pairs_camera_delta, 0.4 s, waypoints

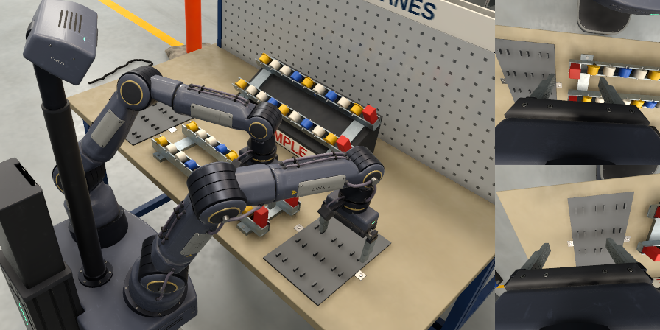R 222 176 1160, -4 76 64, -68 -50 54, 110. L 28 73 1273, -4 76 65, -68 -50 54, 85. Base. Camera 1025, 4 -76 -65

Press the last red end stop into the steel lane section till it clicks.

R: position x=+0 y=+0 z=+0 | L: position x=-63 y=-22 z=-40 rotation rx=+0.1 ry=-0.1 rz=+0.1 grip=+25 | base forward=+0 left=+0 turn_left=+0.0
